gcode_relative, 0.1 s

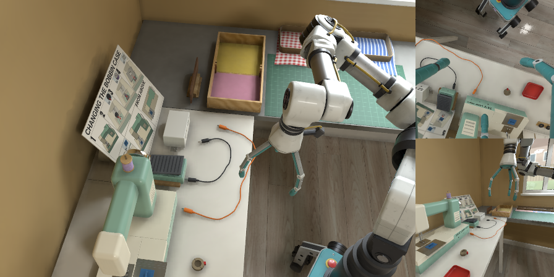R 375 118 1061, 10 3 -99, -24 97 0, 146, tips 0 -79 200, 69 40 200, -69 40 200. Base. Camera 198 714 1982, 33 -51 -79, -84 -55 1

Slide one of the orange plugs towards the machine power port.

G91 G1 X9.8 Y5.9 Z-13.4 A-0.4 B-2.7 C4.9 S127.0
M100 (thumb) 0.0 3.8 0.0
M100 (index) -2.5 -1.6 0.0
M100 (middle) 2.5 -1.6 0.0
